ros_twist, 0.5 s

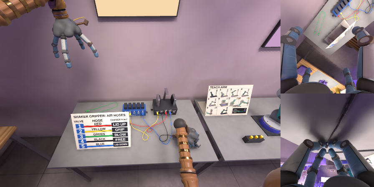R 502 -450 26, -14 -58 -81, 55 -72 42, 18, tips 0 -19 179, 18 1 179, 0 18 178, -18 0 179. L 765 336 657, 0 0 -100, 0 -100 0, 195, tips 0 110 179, 110 0 179, 0 -110 179, -110 0 179. Base. Camera 119 -1 964, 72 -3 -70, -4 -100 0

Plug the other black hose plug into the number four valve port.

right_twist: {linear: {x: -0.068, y: 0.044, z: 0.001}, angular: {x: 0.05, y: -0.02, z: -0.32}}
right_gripper: {position: 0.022}
right_thumb: {thumb_x: 0.000, thumb_y: 0.000, thumb_z: 0.000}
right_index: {index_x: 0.000, index_y: 0.000, index_z: 0.000}
right_middle: {middle_x: 0.000, middle_y: 0.000, middle_z: 0.000}
right_ring: {ring_x: 0.000, ring_y: 0.000, ring_z: 0.000}
left_twist: {linear: {x: 0.000, y: 0.001, z: 0.000}, angular: {x: 0.00, y: 0.00, z: 0.00}}
left_gripper: {position: 0.195}
left_thumb: {thumb_x: 0.000, thumb_y: 0.000, thumb_z: 0.000}
left_index: {index_x: 0.000, index_y: 0.000, index_z: 0.000}
left_middle: {middle_x: 0.000, middle_y: 0.000, middle_z: 0.000}
left_ring: {ring_x: 0.000, ring_y: 0.000, ring_z: 0.000}
cmd_vel: {linear: {x: 0.000, y: 0.000}, angular: {z: 0.000}}
